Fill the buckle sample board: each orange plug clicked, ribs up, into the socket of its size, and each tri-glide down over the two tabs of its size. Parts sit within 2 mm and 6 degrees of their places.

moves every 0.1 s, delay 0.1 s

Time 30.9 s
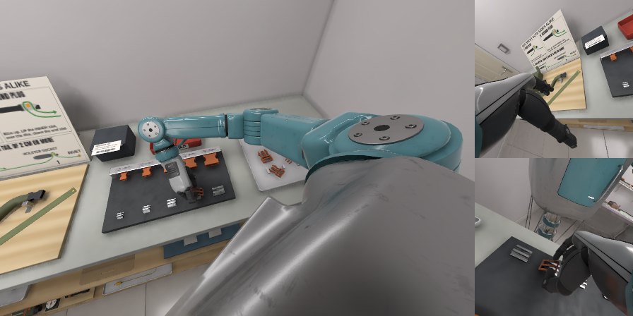C551 R464621312528596506522499402012t517527607i518564608m506545567e511573336 L385574255500600500575500434096t515512623i521394624m504394625e393575187 E451552

R498501496
R499500499500499500500
hold
hold
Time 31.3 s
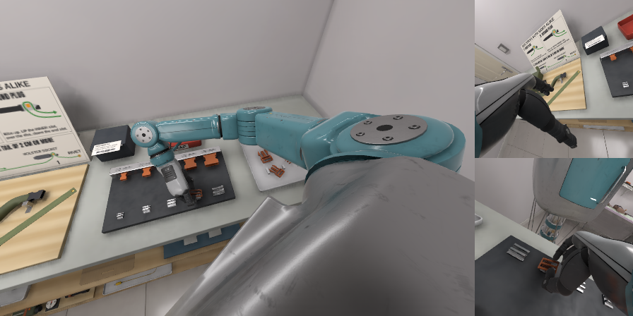C551 R464622311529596506525499403012t517527607i518564608m506545567e509572336 L385574255500600500575500434096t515512623i521394624m504394625e393575187 E451552

R499500498
R498500497t500502498i500497498e498496501
R498501497
R499502499m500499501e498495502
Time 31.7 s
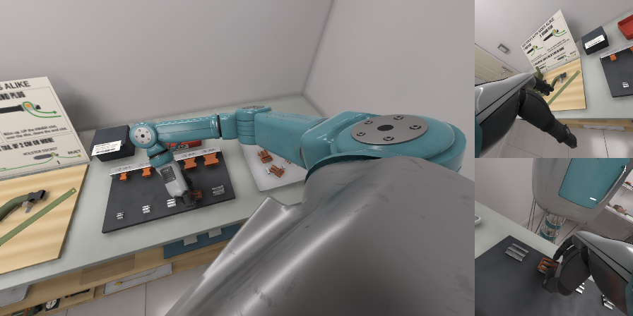C551 R463622310529596506525499403012t517528607i518565608m506545567e509571336 L385574255500600500575500434096t515512623i521394624m504394625e393575187 E451552

R500504499t500501499m500499502
R500505500i501497499e499496502
R499506499
R499505499m500500501e498496502
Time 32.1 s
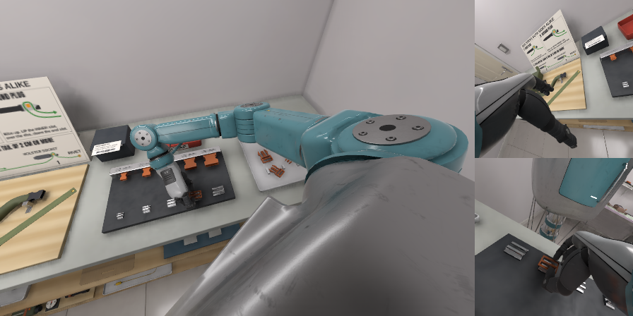C551 R463624310529596506525499403011t517528607i518565608m506543569e508570337 L385574255500600500575500434096t515512623i521394624m504394625e393575187 E451552

hold
hold
Ri500498499m500500501
hold
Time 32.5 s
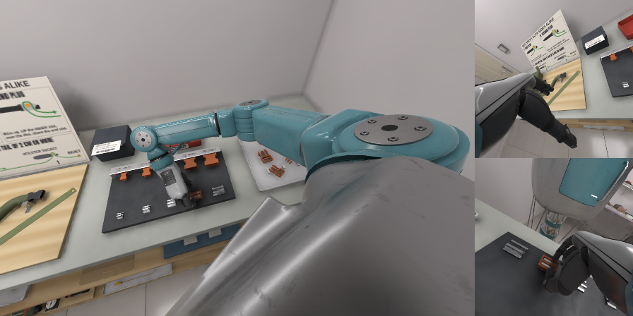C551 R463624310529596506525499403011t517527607i518564608m506543570e508569337 L385574255500600500575500434096t515512623i521394624m504394625e393575187 E451552

hold
R500501500
hold
R500502501
R499503501
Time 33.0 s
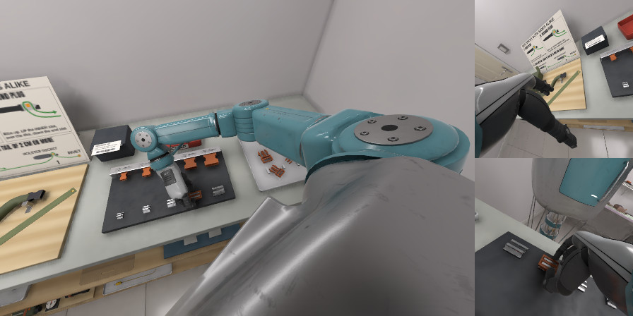C551 R463625310529596506525499403011t517527607i518564608m506543570e508569337 L385574255500600500575500434096t515512623i521394624m504394625e393575187 E451552

R500504501
R501503500
R501502500
R500501500
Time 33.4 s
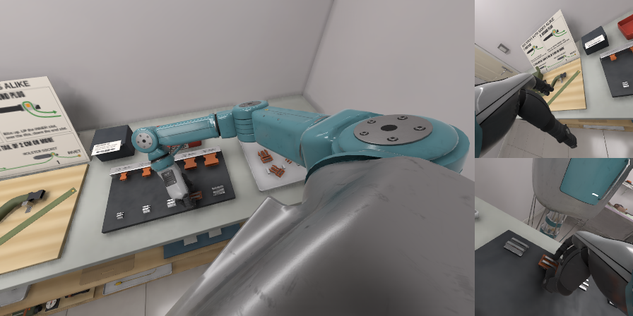C551 R463626310529596506525499403011t517528607i518565608m506543570e508570337 L385574255500600500575500434096t515512623i521394624m504394625e393575187 E451552

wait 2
Ri500499500
Rt499500500i500499500
Rt500499500i500501500
Rt500498500i500502500
Rt500497500i500503500
Rt499495500i499506500m500500501
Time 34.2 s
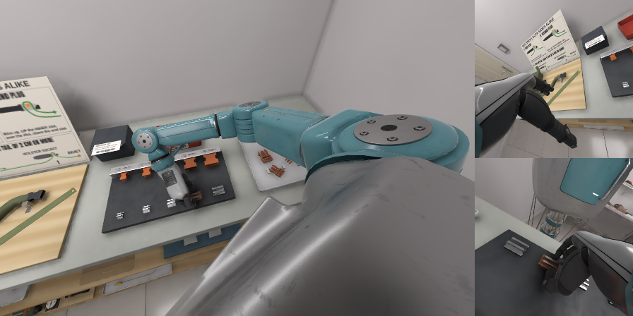C551 R463626310529596506525499403014t517526606i518566608m506543570e508570337 L385574255500600500575500434096t515512623i521394624m504394625e393575187 E451552

Rt500496500m500500503
Rm500500503
Rm500500503
hold
hold
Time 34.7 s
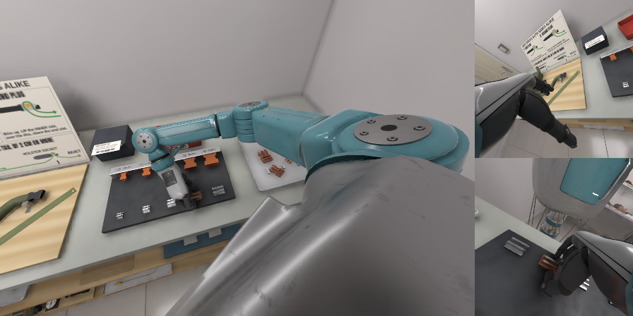C551 R463626310529596506525499403020t517522606i517571608m506543574e508570337 L385574255500600500575500434096t515512623i521394624m504394625e393575187 E451552

hold
R500493500t499495500i499506500
R501485500500501500500t499494501i499507500
R504482502501504501500
R510482506501508502500t500497500
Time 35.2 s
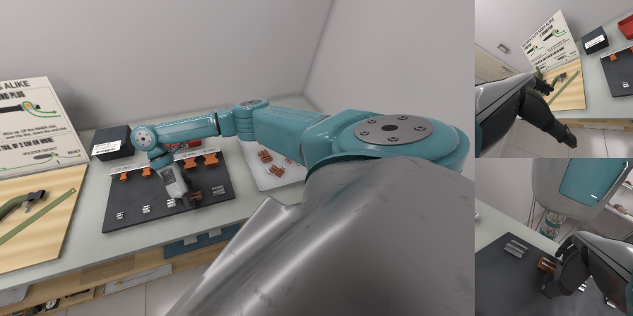C551 R463622310528596506524499403028t516517607i516577608m506543574e510568338 L385574255500600500575500434096t515512623i521394624m504394625e393575187 E451552

R523484513501513502500
R537487520501517503500
R542491523502519503500
R541494522502518503500e562485511
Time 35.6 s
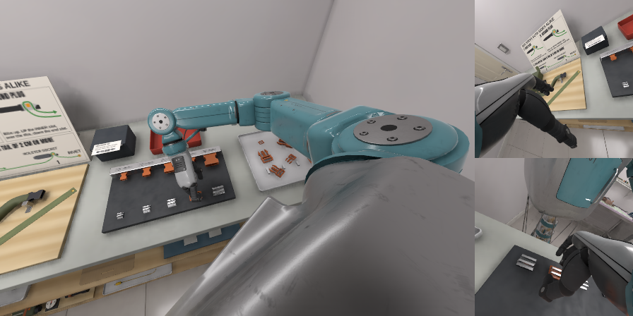C551 R475616317525597503503502400030t516516607i516578608m506543574e531565346 L385574255500600500575500434096t515512623i521394624m504394625e394575187 E451552

R539497519501518503500
R539500517501518503500
R540502516502518503500
R541502517502518504500
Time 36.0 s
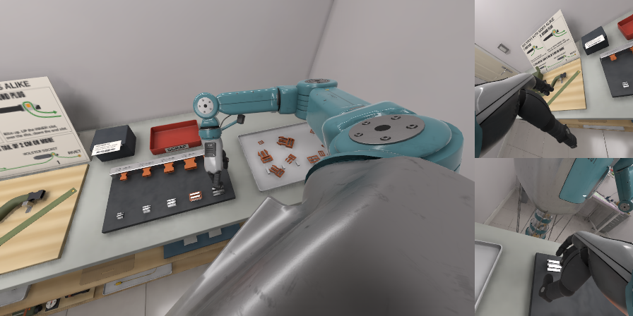C551 R492615325520598499476504403030t516516607i516578608m506543574e557557346 L385574255500600500575500434096t515512623i521394624m504394625e393575187 E451552

R542501517502518504500
R542502518502518503500
R542502516501518503500
R541502514501518504500
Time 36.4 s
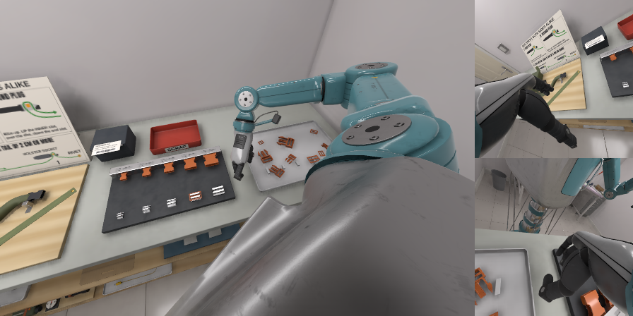C551 R509616332515599498450505414030t516516607i516578608m506543574e579543339 L385574255500600500575500434096t515512623i521394624m504394625e393575187 E451552

R541502514502518504500
R541501514502518504500
R541500514502518503500
R542501514502518503500e520473476
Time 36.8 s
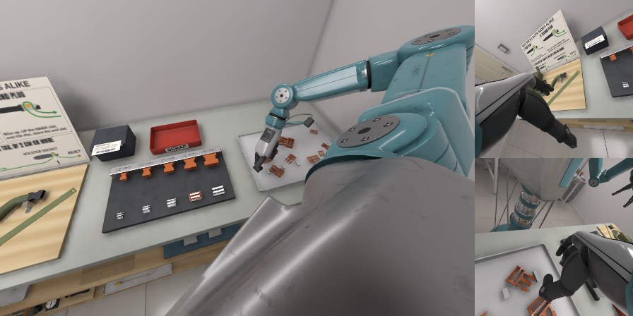C551 R527616338508600497428504431030t516516607i516578608m506543574e591527329 L385574255500600500575500434096t515512623i521394624m504394625e393575187 E451552

R543502514502518504500
R544503515502518504500
R542504514502516503500
R540505513502515502500
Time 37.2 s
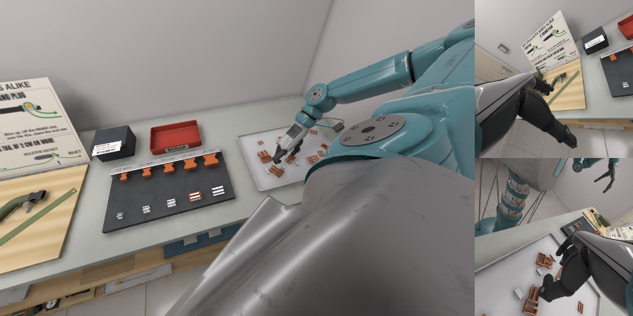C551 R545618344502600499412501453030t516516607i516578608m506543574e597520320 L385575255500600500575500434096t515512623i521394624m504394625e393576187 E451552

R540508512501512501500e512506484
R539511511500508500500e512516486
R535515510500506500500e510520489
R530516508500505500500e508519492
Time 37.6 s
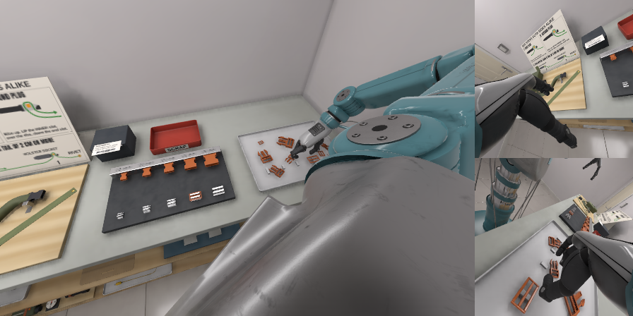C551 R562621349499600500405499467030t516516607i516578608m506543574e602525314 L385574255500600500575500434096t515512623i521394624m504394625e393576187 E451552

R523513505500504499500e506515494
R516509503500503499500
R509505501
hold
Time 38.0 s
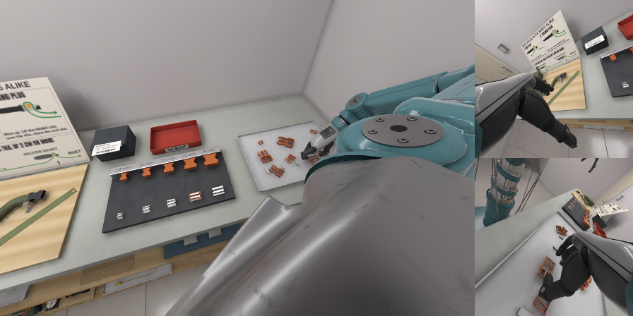C551 R571627351500600500404500473030t516516607i516578608m506543574e604530312 L385574255500600500575500434096t515512623i521394624m504394625e393576187 E451552

hold
hold
hold
R500502500
R500504500
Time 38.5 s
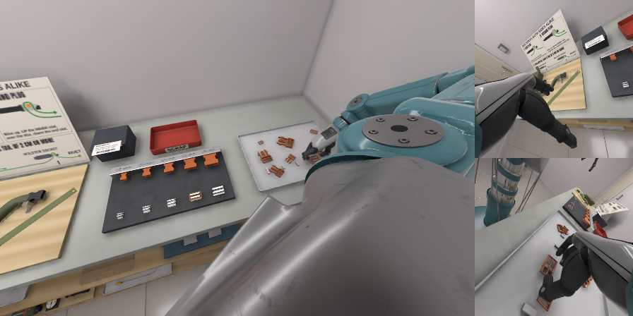C551 R572627351500600500404500473030t516516607i516578608m506543574e604530312 L385574255500600500575500434096t515512623i521394624m504394625e393575187 E451552

R499506500
R499506500
R499506500
R500504500
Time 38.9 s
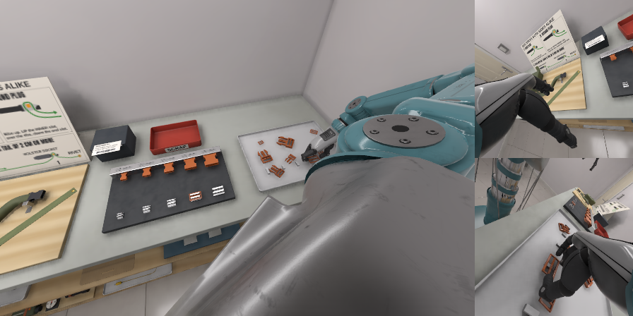C551 R572629351500600500404500473030t516516607i516578608m506543574e603531313 L385574255500600500575500434096t515512623i521394624m504394625e393575187 E451552

R501503500
hold
R500501501
hold
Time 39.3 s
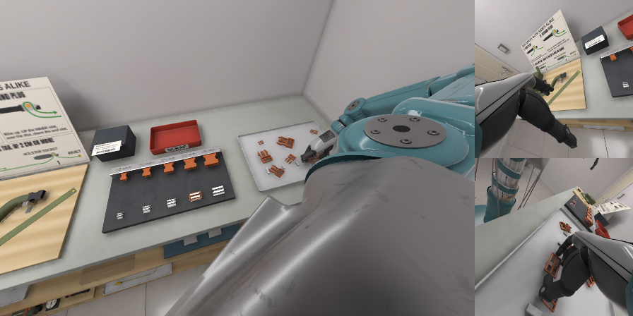C551 R572630351500600500404500473030t516516607i516578608m506543574e603532314 L385574255500600500575500434096t515512623i521394624m504394625e393575187 E451552

hold
Rt500502500i500498500
Rt500505500i500495500
hold
Rt501505500i501495500
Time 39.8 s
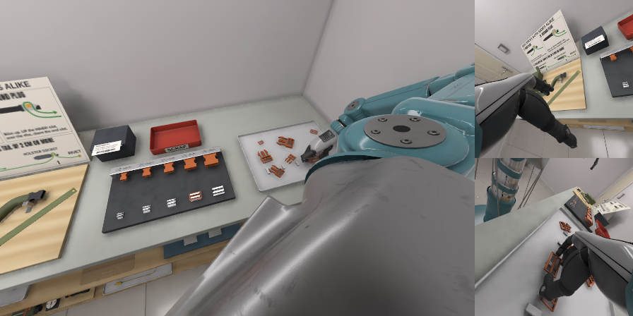C551 R572630351500600500404500473026t516518607i516575608m506543574e603532314 L385574255500600500575500434096t515512623i521394624m504394625e393575187 E451552

Rt500501499i500498499
Rt500503498i500497498m500500497
hold
Rt500504499i500496499m500500497
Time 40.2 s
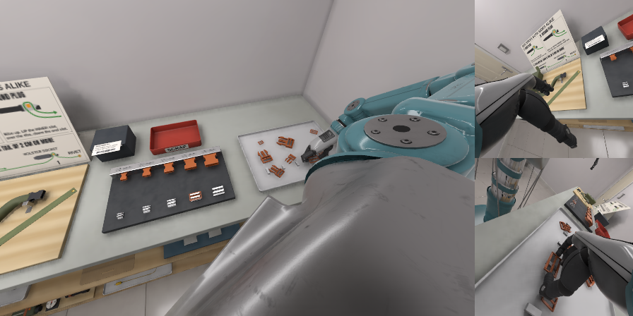C551 R572630351500600500404500473025t516519606i516575607m506543572e603532314 L385574255500600500575500434096t515512623i521394624m504394625e393575187 E451552

Rm500500497
hold
Rm500500497
hold
R500499500i501496499m500500497
R500497500
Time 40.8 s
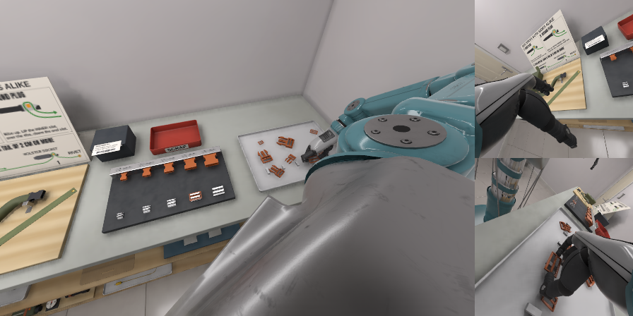C551 R572630351500600500404500473025t516519606i516575608m506544568e603532314 L385574255500600500575500434096t515512623i521394624m504394625e393575187 E451552

R500496499
R500495499m500501498
R500493499
R500491500
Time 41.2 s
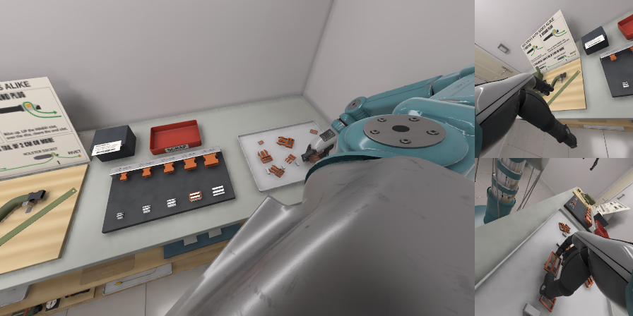C551 R572628351500600500404500473025t516519606i517575608m506544565e604530312 L385574255500600500575500434096t515512623i521394624m504394625e393575187 E451552

R500491500
R500493500
R500495500
R500497500
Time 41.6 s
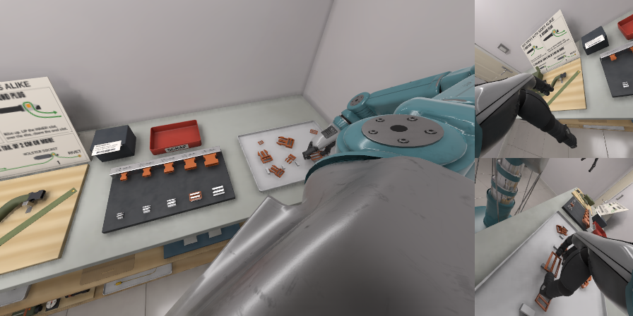C551 R572625351500600500404500473025t516519606i517575608m506545564e604529311 L385574255500600500575500434096t515512623i521394624m504394625e393575187 E451552

hold
hold
R494498498
R487497495
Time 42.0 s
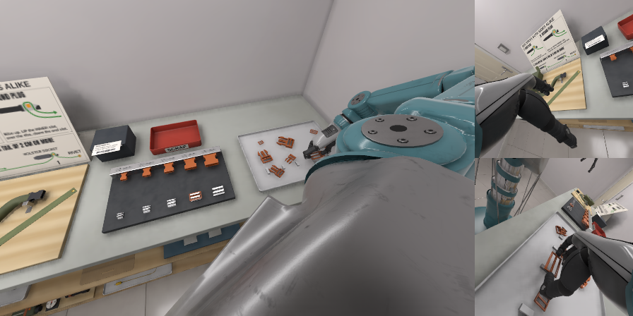C551 R571624351500600500404500473025t516519606i517575608m506545564e605528311 L385574255500600500575500434096t515512623i521394624m504394625e393575187 E451552

R480496493
R473495492
R468495491
R465496489
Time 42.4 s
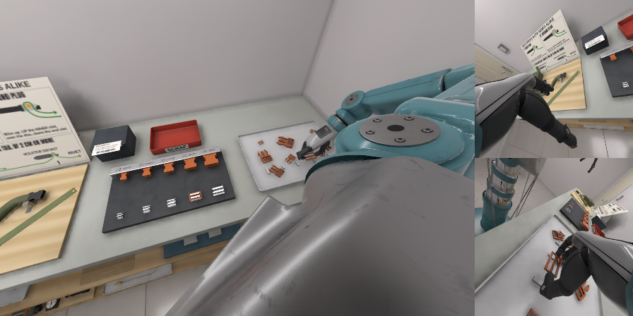C551 R562622348500600500404500473025t516519606i517575608m506545564e604526311 L385574255500600500575500434096t515512623i521394624m504394625e393575187 E451552

R464497487
R463498485
R464498485500501501500
R464499486
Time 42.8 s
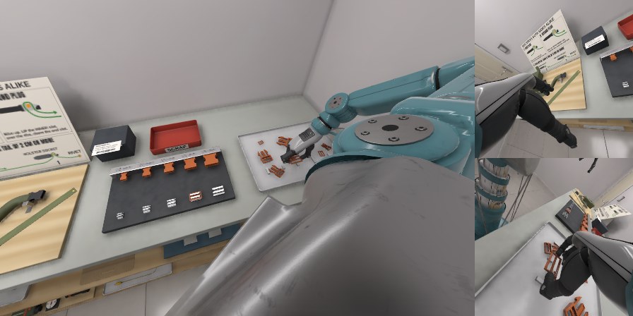C551 R546621342500600500404500473025t516519606i517575608m506545564e602525314 L385574255500600500575500434096t515512623i521394624m504394625e393575187 E451552

R464500486
R464500486500501500500
R463501486t501503500
R462501487
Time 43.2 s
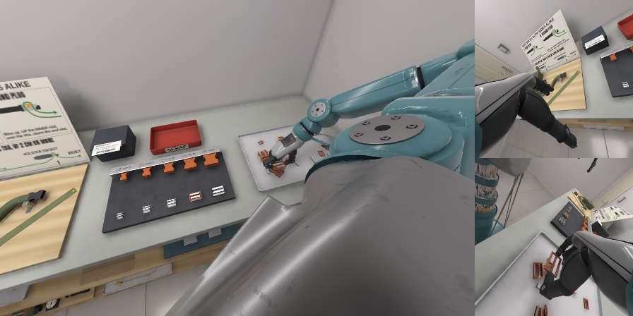C551 R530621336500600500403500474025t516519606i517575608m506545564e597525321 L385574255500600500575500434096t515512623i521394624m504394625e393575187 E451552

R461499487
R462498486500501501500
R463499485
R463500485500501500500
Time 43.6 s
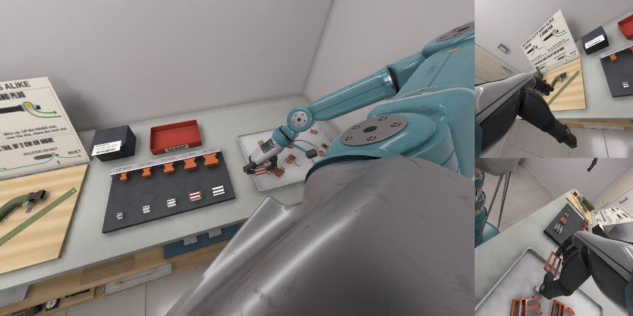C551 R514621330500600500403500475026t517519607i517575608m506545564e591530329 L385574255500600500575500434096t515512623i521394624m504394625e393575187 E451552

R463500485
R464500485500501500500
R464501485
R466504485
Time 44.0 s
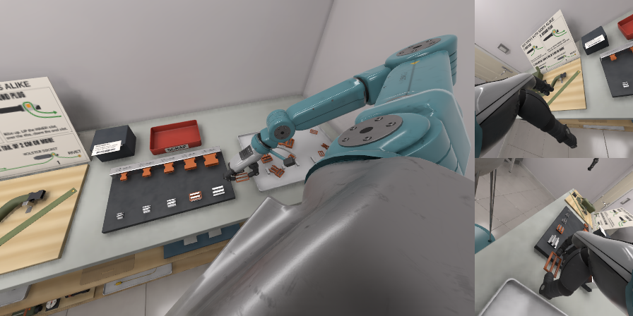C551 R498621324500600500403500476026t517519607i517575608m506545564e583541337 L385574255500600500575500434096t515512623i521394624m504394625e393575187 E451552

R469506486
R473508488
R479507491
R485504494
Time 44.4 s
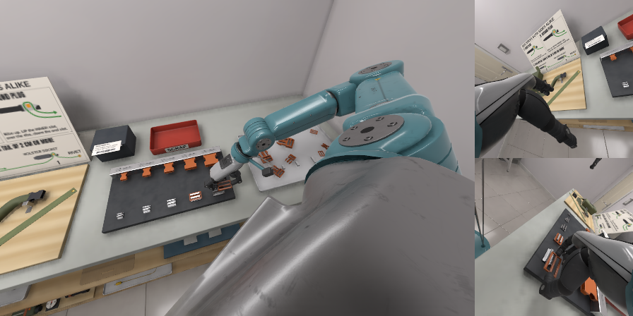C551 R485624318500600500403500476026t517519607i517575608m506545564e573552341 L385574255500600500575500434096t515512623i521394624m504394625e393575187 E451552

R493501497
R498500499
R500500500
hold
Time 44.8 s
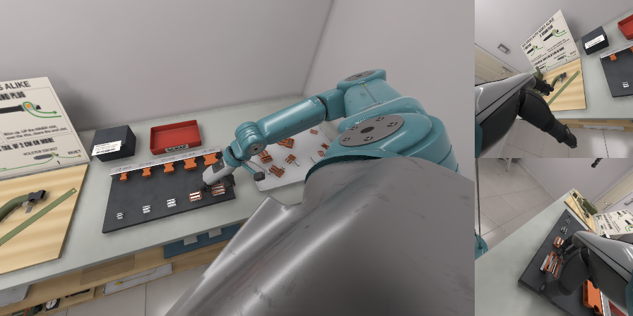C551 R482625317500600500403500476026t517519607i517575608m506545564e571554341 L385574255500600500575500434096t515512623i521394624m504394625e393575187 E451552

hold
R500502500
R500503500
R500504500
R500505500
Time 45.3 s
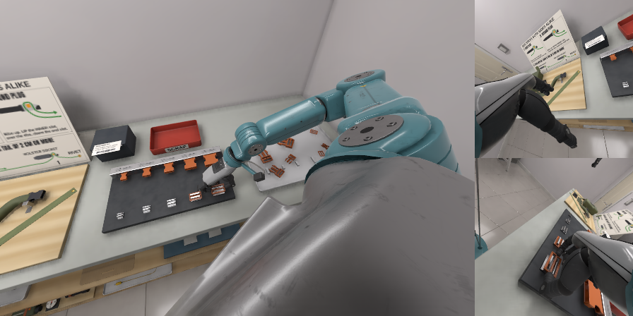C551 R482625317500600500403500476026t517519607i517575608m506545564e571554341 L385574255500600500575500434096t515512623i521394624m504394625e393575187 E451552

R500505500
R501504500
R501504500
R500504500
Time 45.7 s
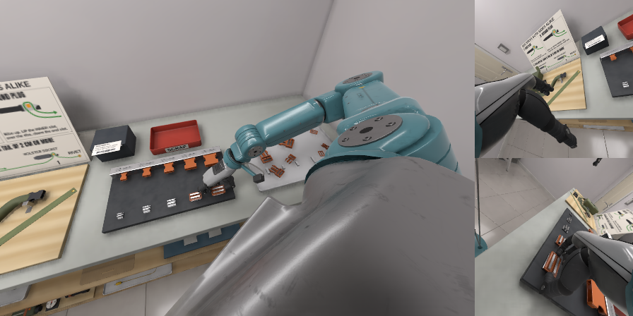C551 R482627317500600500403500476026t517519607i517575607m506545564e571555341 L385574255500600500575500434096t515512623i521394624m504394625e393575187 E451552

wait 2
Rt501503500
Rt500501500i500499500
Rt500499500i500501500
hold
Rt499498500i500502500
hold
Rt499498501
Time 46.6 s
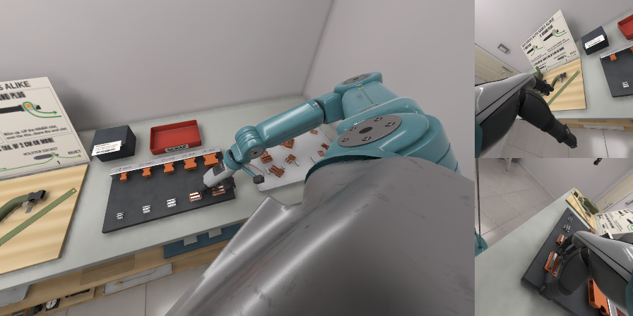C551 R482628317500600500403500476028t516517607i517576607m506545564e571555341 L385574255500600500575500434096t515512623i521394624m504394625e393575187 E451552

Ri500501500
Rt500499501
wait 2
R501493501
R502486501500499500500t500499500
